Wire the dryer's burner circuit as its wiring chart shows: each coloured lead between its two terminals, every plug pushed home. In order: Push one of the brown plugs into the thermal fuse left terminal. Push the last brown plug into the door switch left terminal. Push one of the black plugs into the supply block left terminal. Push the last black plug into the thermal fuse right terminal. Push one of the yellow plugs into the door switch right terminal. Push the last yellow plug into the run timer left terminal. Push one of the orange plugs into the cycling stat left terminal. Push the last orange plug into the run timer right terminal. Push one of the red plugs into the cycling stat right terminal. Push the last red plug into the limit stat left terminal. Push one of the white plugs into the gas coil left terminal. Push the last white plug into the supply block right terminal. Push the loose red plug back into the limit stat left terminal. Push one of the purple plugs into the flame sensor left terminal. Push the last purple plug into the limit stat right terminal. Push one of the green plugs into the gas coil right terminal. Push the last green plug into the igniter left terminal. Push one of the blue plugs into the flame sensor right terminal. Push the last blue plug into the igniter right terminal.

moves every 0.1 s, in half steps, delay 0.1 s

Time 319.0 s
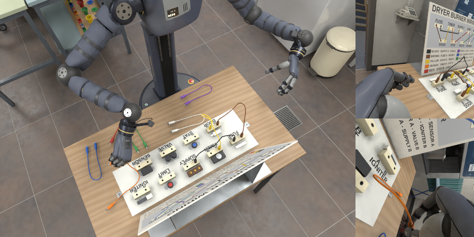C563 R426754332435572477530496405001t515534624i516557626m506544569r490541561l479540555e381714410 L593749419424559473473509596096t515512623i521394624m504394625r487393622l472396602e583746519

R500486500
R500492500
hold
hold
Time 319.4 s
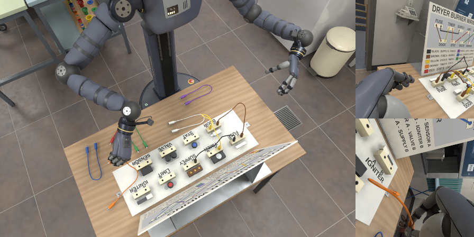C563 R426753332435572477530497405001t515534624i516557626m506544569r490541561l479540555e381713410 L593749419424559473473509596096t515512623i521394624m504394625r487393622l472396602e582745519

hold
R496496506501500493500
R493492512502502486500
R490488520503504479500
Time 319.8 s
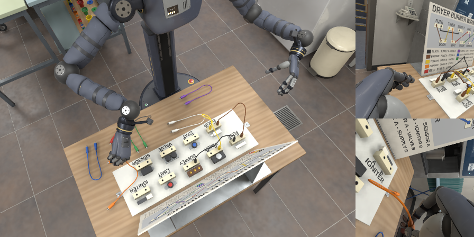C563 R425752333439576477530496405001t515534624i516557626m506544569r490541561l479540555e379711411 L594749419424559473473509596096t515512623i521394624m504394625r487393622l472396602e582745519

R489488528504506471500
R487486533505508469500
R485484534505508469500
R486486531505506469500
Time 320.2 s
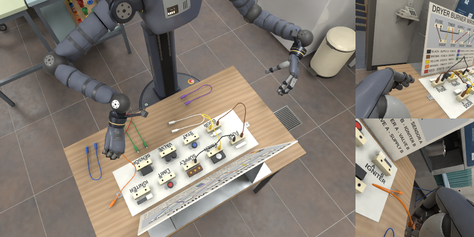C563 R423750340455588483524493403001t515534624i516557626m506544569r490541561l479540555e370699415 L593749419424559473473509596096t515512623i521394624m504394625r487393622l472396602e582745519

R485488529505506469500
R488486530505506469500
R491484533505506469500t502506499m500500499
R490486534505508469500t502507499i501493498r500501499l500500499 L501500502
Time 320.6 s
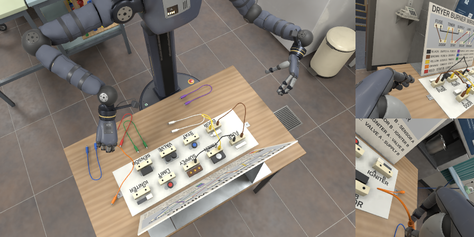C563 R421748347476596487518491402001t516534624i516557626m506544568r490541561l479540555e367669417 L593749419424559473473509596096t515512623i521394624m504394625r487393622l472396602e582745519

R487486533505508469500m500500498r500501498
R491486531507508468500m500500498l500500498
R497488530507508468500t500504498i500495498m500500499l500500499
R510492531505508469500l501500500
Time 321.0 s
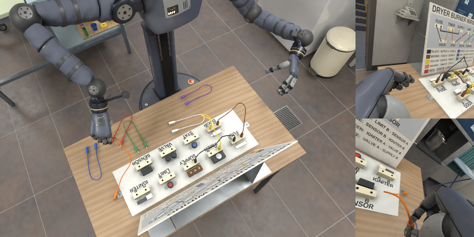C563 R420745354498600491510492401001t516534624i516557626m506544566r490542559l478541553e367652423 L593749420424559473473509596096t515512623i521394624m504394625r487393622l472396602e582745520

R523494534506506471500m500500501r500500501l501500501
R528494535506506471500t500505499
R527494534505508469500 L500500500
R526496532505506469500
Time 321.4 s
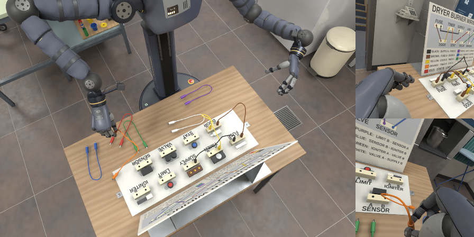C563 R427743362523597495502494400002t516534624i516557626m507544567r490542560l479540554e365651429 L594749420424559473473509596096t515512623i521394624m504394625r487393622l472396602e582745519

R524496533505506469500
R524494531503506470500
R525494530503506470500
R522496527505506473500
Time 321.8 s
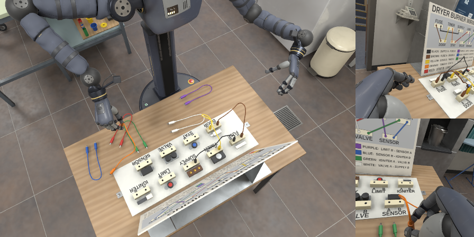C563 R433742368541591496497496400001t516534624i516557626m507544567r490542560l479540554e361654435 L593749420424559473473509596096t515512623i521394624m504394625r487393622l472396602e582745519

R518498524505506478500
R510498517503504483500
R508498512503502488500
hold
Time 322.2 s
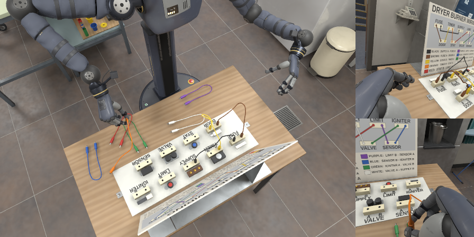C563 R436741372553585496494500400001t516534624i516557626m507544567r490542560l479540554e359656438 L593749420424559473473509596096t515512623i521394624m504394625r487393622l472396602e582745519

R501500502499500498500
hold
hold
hold
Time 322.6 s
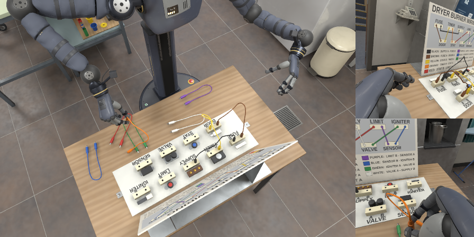C563 R436741372554584496494500400001t516534624i516557626m507544567r490542560l479540554e359657439 L593749420424559473473509596096t515512623i521394624m504394625r487393622l472396602e582745519

hold
hold
hold
hold
